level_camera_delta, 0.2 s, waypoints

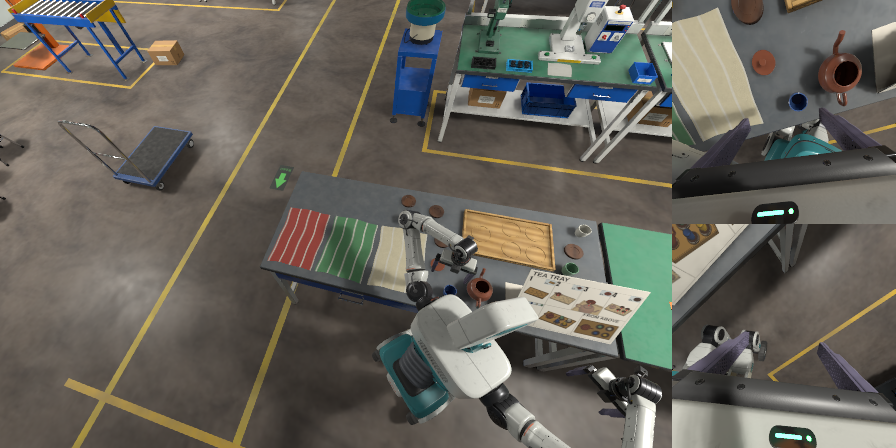R 811 1326 39, 0 100 0, 47 0 -88, 128. L 395 1282 490, 0 100 0, 91 0 -42, 128. Base. Camera 2284, -7 85 52, 100 8 0

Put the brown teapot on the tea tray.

L502501500500499500500 B500500500
